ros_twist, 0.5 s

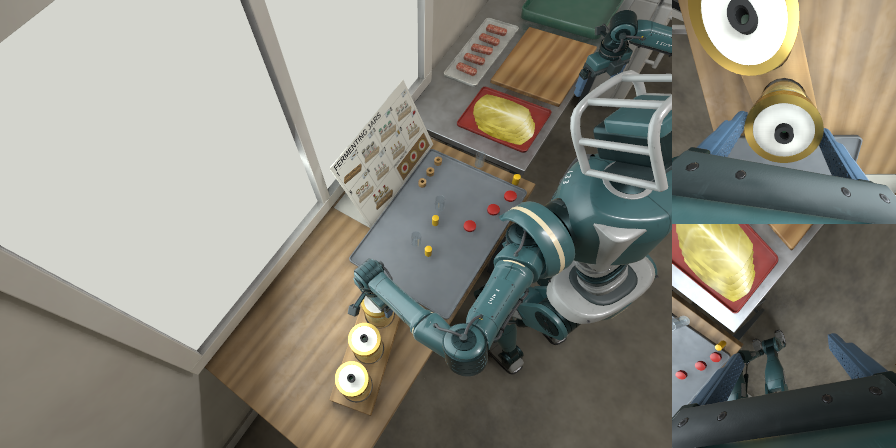R 379 -335 286, 0 0 -100, -17 -99 0, 110. L 204 575 149, 0 0 -100, 98 18 0, 92. Base. Camera -214 710 1400, 49 -11 -87, -49 -86 -16

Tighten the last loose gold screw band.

right_twist: {linear: {x: 0.000, y: 0.000, z: 0.000}, angular: {x: 0.00, y: 0.00, z: 0.00}}
right_gripper: {position: 0.110}
left_twist: {linear: {x: 0.000, y: 0.000, z: -0.002}, angular: {x: 0.00, y: 0.00, z: -2.04}}
left_gripper: {position: 0.082}
cmd_vel: {linear: {x: 0.000, y: 0.000}, angular: {z: 0.000}}
